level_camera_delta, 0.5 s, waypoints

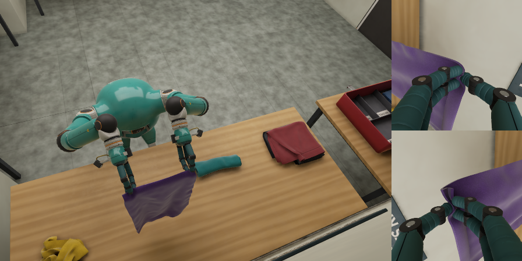R -154 830 301, 39 46 -79, -6 88 48, 0, tips 0 -14 146, 12 1 145, -12 0 146. L 49 828 383, 28 46 -84, 29 -88 -38, 0, tips 0 14 144, 12 0 145, -12 -2 146. Base. Camera 2130, 7 83 55, 100 -8 0

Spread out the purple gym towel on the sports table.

R500500500t500514494i500493497m500490496 L500500500t500489496i500506496m500508496 B500500500
